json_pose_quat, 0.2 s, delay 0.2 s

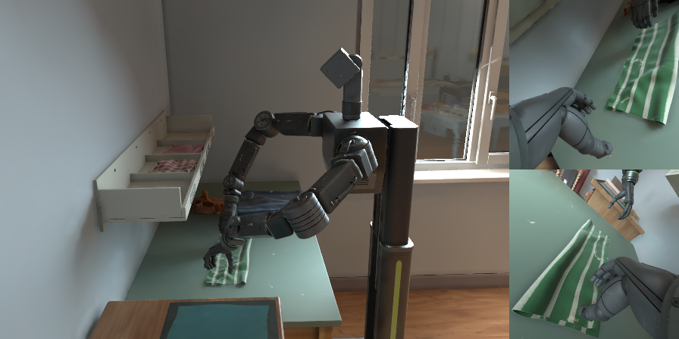R 488 -195 48, 0 0 -100, 21 98 0, 41, tips 13 13 104, 18 66 105, 4 66 105, -10 67 102, -23 68 92. L 501 183 100, 0 0 -100, -82 57 0, 60, tips 12 -3 104, 18 -75 105, 3 -75 105, -11 -75 102, -23 -77 91. Base. Camera 372 1499 867, 1 -95 -31, -100 0 -2
{"right": {"position": [0.488, -0.195, 0.048], "rotation": [0.000, 0.108, 0.994, 0.001], "gripper": 0.041, "thumb": [0.013, 0.013, 0.104], "index": [0.018, 0.066, 0.105], "middle": [0.004, 0.066, 0.105], "ring": [-0.010, 0.067, 0.102], "little": [-0.023, 0.068, 0.092]}, "left": {"position": [0.501, 0.183, 0.100], "rotation": [0.001, -0.461, 0.887, 0.000], "gripper": 0.060, "thumb": [0.012, -0.003, 0.104], "index": [0.018, -0.075, 0.105], "middle": [0.003, -0.075, 0.105], "ring": [-0.011, -0.075, 0.102], "little": [-0.023, -0.077, 0.091]}, "base": [0.000, 0.000, 0.000]}

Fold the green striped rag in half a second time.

{"right": {"position": [0.483, -0.192, 0.023], "rotation": [-0.001, 0.087, 0.996, 0.001], "thumb": [0.013, 0.012, 0.105]}, "left": {"ring": [-0.011, -0.076, 0.102]}}
